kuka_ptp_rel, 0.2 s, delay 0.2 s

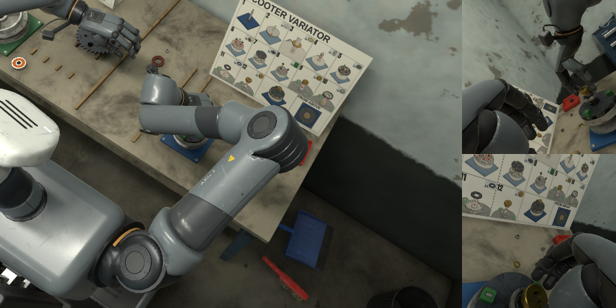R joints 114 42 -117 127 72 -77 149, 494 -58 134, 0 0 -100, 75 -66 0, 44, tips 17 17 124, 26 77 125, 6 77 125, -13 41 64. L joints 23 82 -25 111 145 -46 -70, 519 190 186, 16 -51 -84, -25 81 -54, 31, tips 17 -23 123, 26 -70 124, 6 -71 125, -15 -71 121. Torso joints 661. Base. Camera 23 -277 1106, 41 7 -91, 52 -84 17

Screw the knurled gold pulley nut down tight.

R: PTP_REL {A1 0.17, A2 1.81, A3 -1.67, A4 2.01, A5 -5.27, A6 2.39, A7 -3.79}
R: GRIP(44.2)
R: SET_ring({ring_x 0.2, ring_y -0.3, ring_z 1.0})
L: PTP_REL {A1 -0.04, A2 0.00, A3 0.03, A4 -0.03, A5 0.04, A6 -0.04, A7 -0.05}
L: GRIP(30.7)
